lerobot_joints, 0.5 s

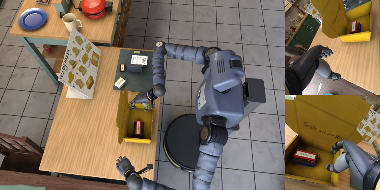R joints 75 21 -85 119 38 -93 105, 467 34 991, 2 24 -97, 99 -12 -1, 49, tips 15 15 124, 24 79 125, 6 79 125, -10 40 66, -21 39 59. L joints 18 66 -4 101 90 -78 -35, 484 394 1002, 0 0 -100, -67 74 0, 80, tips 15 1 125, 21 -94 125, 4 -94 126, -13 -95 122, -27 -96 107. Torso joints 730. Base. Camera 353 550 2304, 8 -42 -90, -99 -12 -3
{"right_j1.pos": 74.6, "right_j2.pos": 20.6, "right_j3.pos": -85.2, "right_j4.pos": 118.9, "right_j5.pos": 38.3, "right_j6.pos": -92.7, "right_j7.pos": 105.5, "right_grip.pos": 51, "right_thumb_x.pos": 14.7, "right_thumb_y.pos": 14.9, "right_thumb_z.pos": 124.5, "right_index_x.pos": 23.9, "right_index_y.pos": 79.4, "right_index_z.pos": 125.3, "right_middle_x.pos": 6.3, "right_middle_y.pos": 79.0, "right_middle_z.pos": 125.0, "right_ring_x.pos": -9.8, "right_ring_y.pos": 40.0, "right_ring_z.pos": 65.6, "right_little_x.pos": -21.1, "right_little_y.pos": 38.5, "right_little_z.pos": 59.3, "left_j1.pos": 17.9, "left_j2.pos": 65.6, "left_j3.pos": -3.9, "left_j4.pos": 100.7, "left_j5.pos": 90.1, "left_j6.pos": -77.8, "left_j7.pos": -34.5, "left_grip.pos": 83, "left_thumb_x.pos": 14.8, "left_thumb_y.pos": 1.1, "left_thumb_z.pos": 124.5, "left_index_x.pos": 21.1, "left_index_y.pos": -93.8, "left_index_z.pos": 125.4, "left_middle_x.pos": 4.1, "left_middle_y.pos": -94.0, "left_middle_z.pos": 125.6, "left_ring_x.pos": -12.6, "left_ring_y.pos": -94.7, "left_ring_z.pos": 121.7, "left_little_x.pos": -27.4, "left_little_y.pos": -95.7, "left_little_z.pos": 106.5, "t1.pos": 730.3, "forward.pos": 0.0, "left.pos": 0.0, "turn_left.pos": 0.0}

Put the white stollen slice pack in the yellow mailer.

{"right_j1.pos": 75.4, "right_j2.pos": 34.4, "right_j3.pos": -84.8, "right_j4.pos": 125.0, "right_j5.pos": 41.0, "right_j6.pos": -99.9, "right_j7.pos": 106.9, "right_grip.pos": 64, "right_thumb_x.pos": 14.6, "right_thumb_y.pos": 8.1, "right_thumb_z.pos": 124.5, "right_index_x.pos": 23.9, "right_index_y.pos": 85.1, "right_index_z.pos": 125.3, "right_middle_x.pos": 6.4, "right_middle_y.pos": 85.2, "right_middle_z.pos": 125.0, "right_ring_x.pos": -9.9, "right_ring_y.pos": 40.0, "right_ring_z.pos": 65.3, "right_little_x.pos": -20.7, "right_little_y.pos": 38.6, "right_little_z.pos": 59.3, "left_j1.pos": 18.1, "left_j2.pos": 65.6, "left_j3.pos": -4.0, "left_j4.pos": 100.7, "left_j5.pos": 90.0, "left_j6.pos": -77.9, "left_j7.pos": -34.5, "left_grip.pos": 83, "left_thumb_x.pos": 14.8, "left_thumb_y.pos": 1.0, "left_thumb_z.pos": 124.5, "left_index_x.pos": 21.1, "left_index_y.pos": -93.3, "left_index_z.pos": 125.4, "left_middle_x.pos": 4.1, "left_middle_y.pos": -94.2, "left_middle_z.pos": 125.6, "left_ring_x.pos": -12.6, "left_ring_y.pos": -94.9, "left_ring_z.pos": 121.7, "left_little_x.pos": -27.3, "left_little_y.pos": -95.9, "left_little_z.pos": 106.6, "t1.pos": 729.9, "forward.pos": 0.2, "left.pos": 0.0, "turn_left.pos": 0.0}
